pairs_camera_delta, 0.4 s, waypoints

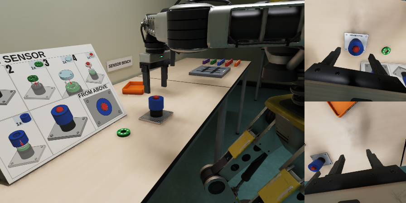R 77 -168 914, 3 94 35, 51 -32 80, 66. L 14 -53 711, 3 94 35, -64 29 -71, 85. Base. Camera 320, -3 -93 -35

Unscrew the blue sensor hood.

L: position x=+1 y=+12 z=+5 rotation rx=+0.0 ry=-0.1 rz=+0.0 | base forward=+0 left=+0 turn_left=+0.0
